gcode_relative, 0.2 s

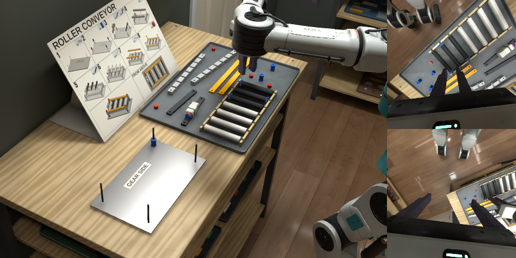R 439 33 1103, 0 0 -100, 0 100 0, 128. L 468 302 908, 0 1 -100, 0 100 1, 28. Base. Camera -530 1118 1732, 65 -41 -64, -51 -86 4

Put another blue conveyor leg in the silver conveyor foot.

T2 G91 G1 X12.7 Y-48.2 Z-14.6
